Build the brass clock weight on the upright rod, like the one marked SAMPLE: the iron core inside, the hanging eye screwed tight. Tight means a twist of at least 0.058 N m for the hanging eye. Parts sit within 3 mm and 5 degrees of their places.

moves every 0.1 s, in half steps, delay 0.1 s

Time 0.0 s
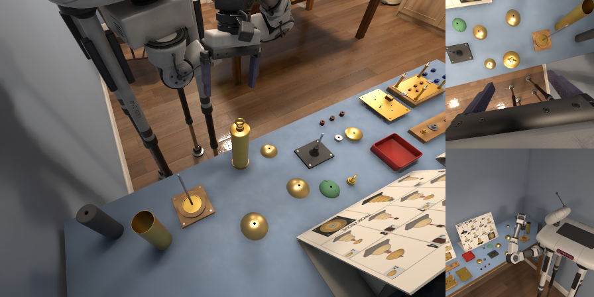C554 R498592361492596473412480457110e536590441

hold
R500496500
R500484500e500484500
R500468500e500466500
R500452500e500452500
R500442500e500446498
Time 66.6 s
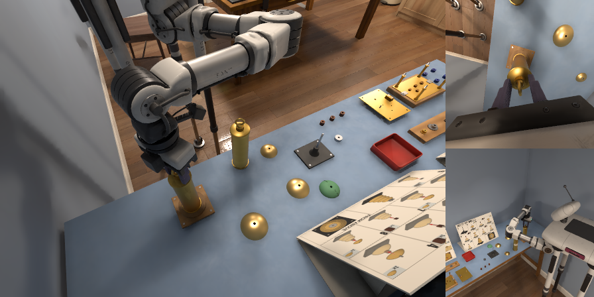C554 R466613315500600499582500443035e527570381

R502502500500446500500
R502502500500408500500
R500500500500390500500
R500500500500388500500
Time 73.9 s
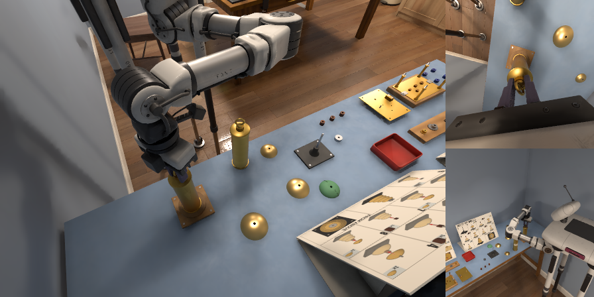C554 R466613315500600499583500444020e527571380

hold
hold
hold
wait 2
R500500500500498500500
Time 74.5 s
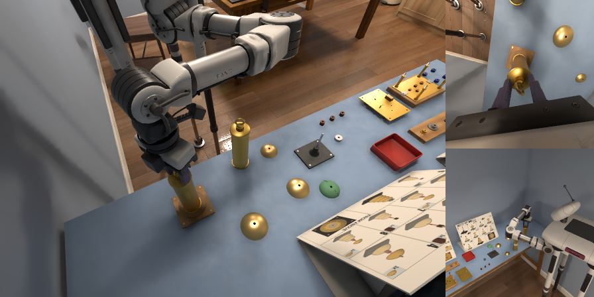C554 R466613315500600499583500444035e527571380

R500500500500466500500
R500500500500424500500
R500498500500394500500
R500498500500386500500
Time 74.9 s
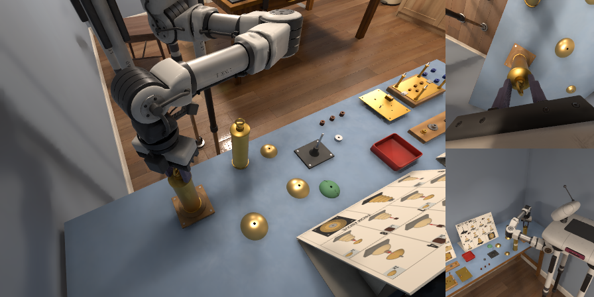C554 R466613315500600500599500483035e527569381

R500500498500386500500
R500502500500388502500
R500500500500388500500
R500498502500386500500
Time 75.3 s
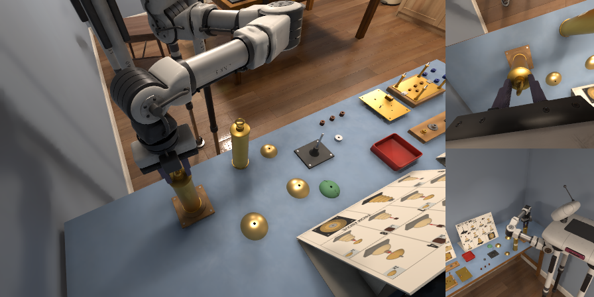C554 R466613315500600500587500549035e527566381

R500500500500386500500
R502500500500386502500
R500500500500388500500
R500500500500388500500
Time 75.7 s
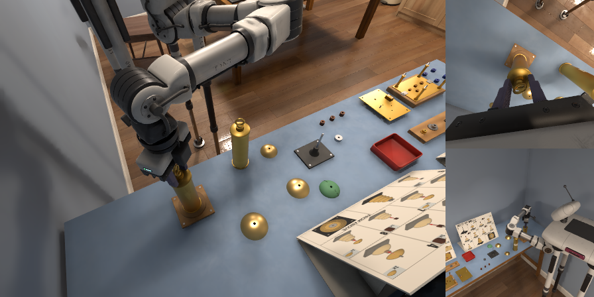C554 R466613315500600500527500596035e526561382

R498500500500386500500
R500498500500386500500
R500498500500386500500
R502500500500388500500
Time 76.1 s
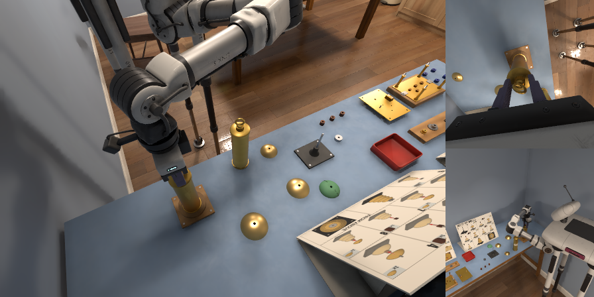C554 R466613315500600501452500588035e525556383

R500500500500388500500
R500500500500386500500e496480506
R498498500498386500500e502504500
R500500500500386500500
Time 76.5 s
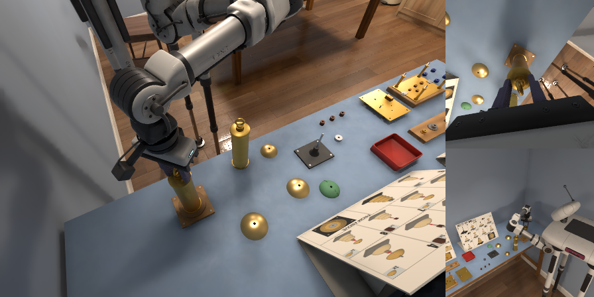C554 R467613315500600500404500528035e524551384

R500500500500388500500e502504500
R500500500500390500500e502510498
R500500500500422500500
R500500500500464500500
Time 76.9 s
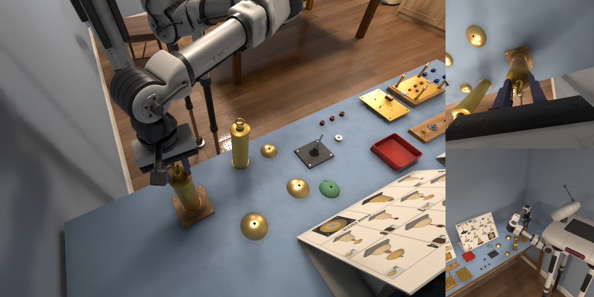C554 R467613315500600500411500454035e524552384

R500500500500492500500
R498500500500500500476
hold
hold
hold
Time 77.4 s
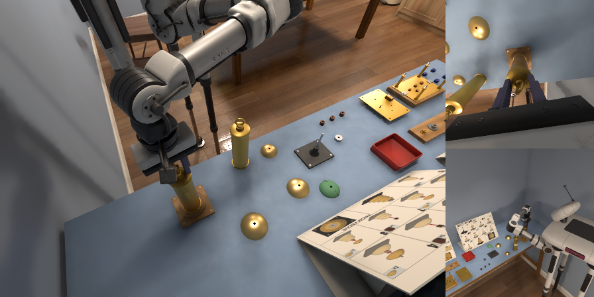C554 R467613315500600500415500448035e524552384

hold
hold
R500500500500502500500
R500500500500536500500
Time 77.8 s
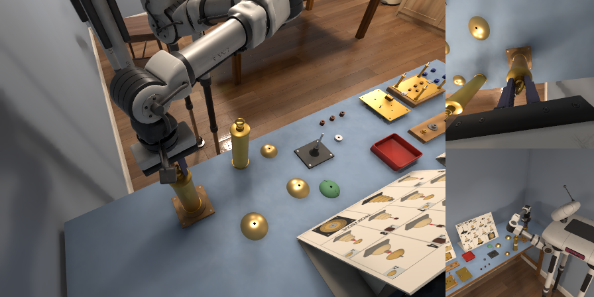C554 R467613315500600500415500448021e524552384

R502500500500582500500
R502500500500612500500
R500500500500618500500
R500500500500618500500
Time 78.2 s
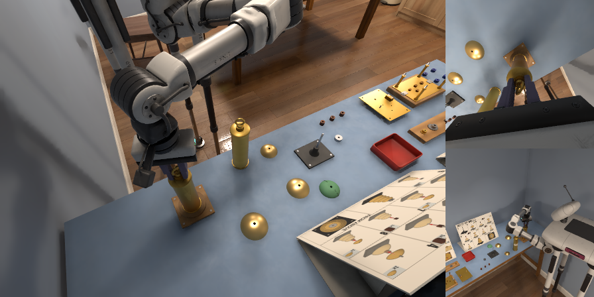C554 R467613315500600500400500501021e525555383

R500500500500620500500
R500500500500620500500
R500500500500620500500
R500500500500620500500
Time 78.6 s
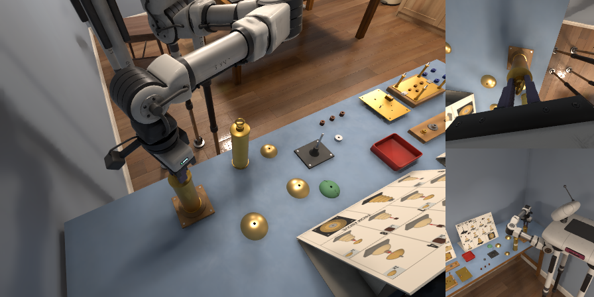C554 R466613314500600500432500574021e526561382

R500500500500620500500
R500502498500620500500e502530494
R500500498500618500500
R500500498500618500500
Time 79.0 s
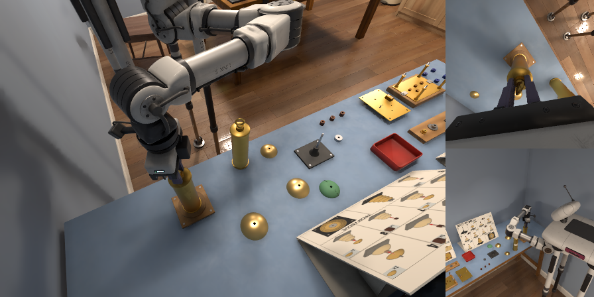C554 R466613314500600500508500600021e526565381

R500500500500620500500
R500500500500620500500
R500500500500620500500e500490502
R500500500500620500500
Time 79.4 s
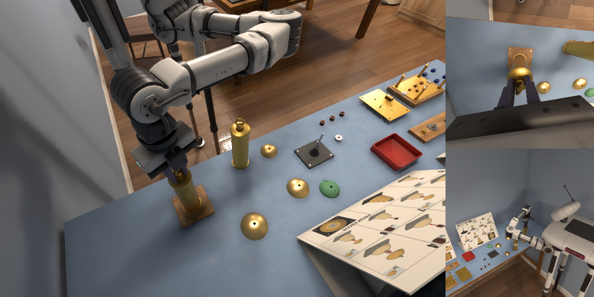C554 R466613315500600500579500562021e527569380

R500500500500620500500
R500500500500620500500
R500500500500618500500
R500500500500598500500
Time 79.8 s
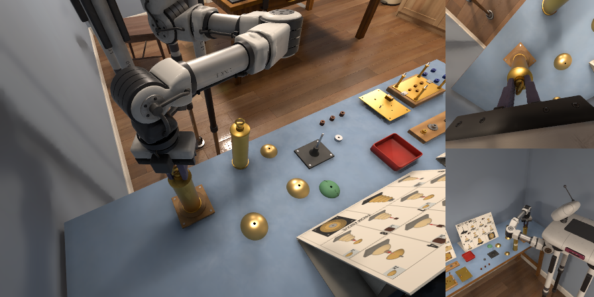C554 R466613315500600500599500484021e527570380

R500500500500572500500
R500500500500540500500
hold
hold
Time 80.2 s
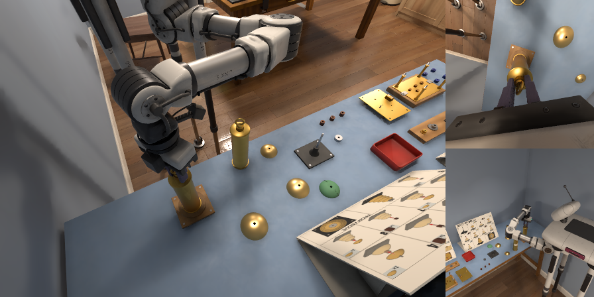C554 R466613315500600500583500444021e527572380

R500500500500500500514
hold
hold
hold
